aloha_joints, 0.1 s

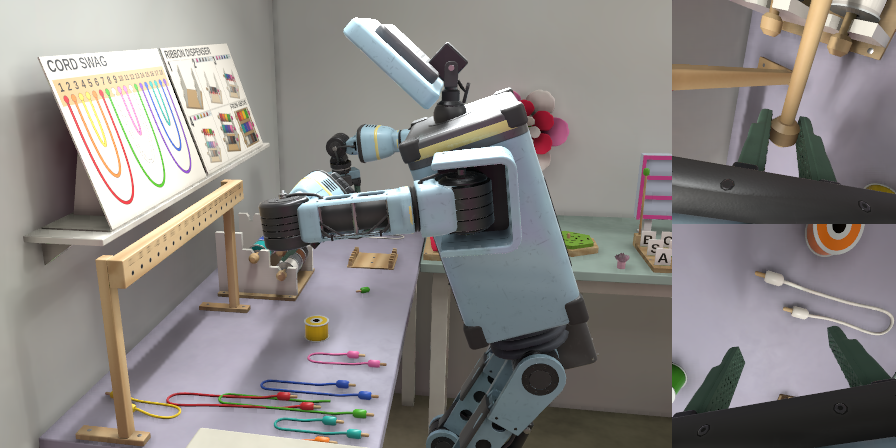R joints 94 78 -80 72 -97 89 53, 427 -648 117, -8 -8 -99, -85 -52 11, 82. L joints 103 9 -94 110 -139 97 13, 480 -32 164, 67 0 -74, -74 -5 -67, 24. Torso joints 459. Base. Camera 55 1424 685, 18 -94 -29, -98 -19 -2
[1.794, 0.154, -1.633, 1.929, -2.434, 1.690, 0.226, 0.22, 1.648, 1.355, -1.391, 1.259, -1.692, 1.545, 0.928, 0.74, 0.459, 0.000, 0.000, 0.000]

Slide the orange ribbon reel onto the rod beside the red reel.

[1.795, 0.156, -1.632, 1.931, -2.434, 1.691, 0.227, 0.00, 1.622, 1.374, -1.390, 1.206, -1.778, 1.488, 1.192, 0.74, 0.459, 0.000, 0.000, 0.000]
